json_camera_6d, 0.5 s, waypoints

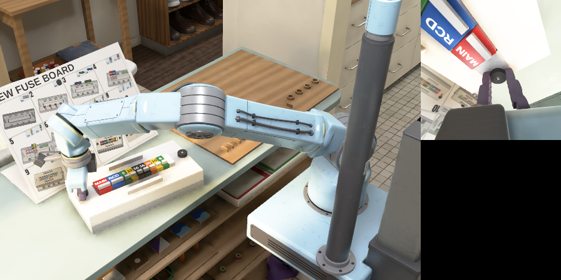R -316 120 1316, 1 80 59, 14 59 -80, 23. Base. Camera 948, -1 -81 -59
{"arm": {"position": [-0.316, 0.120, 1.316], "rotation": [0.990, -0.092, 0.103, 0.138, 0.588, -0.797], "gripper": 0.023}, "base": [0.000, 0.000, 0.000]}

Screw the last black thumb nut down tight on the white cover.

{"arm": {"position": [-0.318, 0.122, 1.315], "rotation": [0.990, -0.093, 0.103, 0.138, 0.588, -0.797], "gripper": 0.038}, "base": [0.000, 0.000, 0.000]}
